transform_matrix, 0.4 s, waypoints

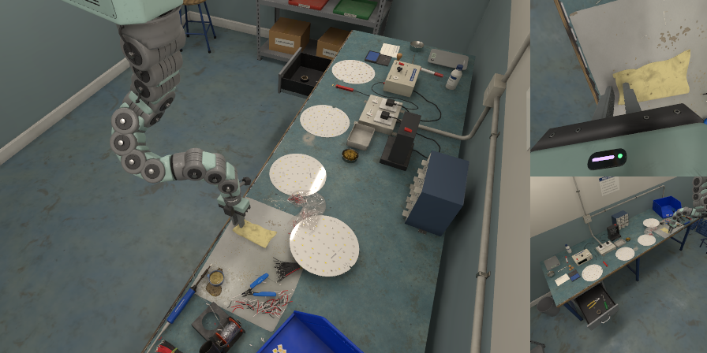R 318 22 781, 9 2 -100, 99 14 9, 19. Base. Camera 847 -532 1939, -38 53 -76, 81 58 0
matrix: -0.138 0.986 0.090 0.318 0.990 0.137 0.017 0.022 0.004 0.092 -0.996 0.781; gripper: 0.019
base: 0.000 0.000 0.000

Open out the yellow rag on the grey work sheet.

matrix: 0.036 0.999 0.001 0.327 0.999 -0.036 0.003 0.038 0.003 0.000 -1.000 0.819; gripper: 0.024
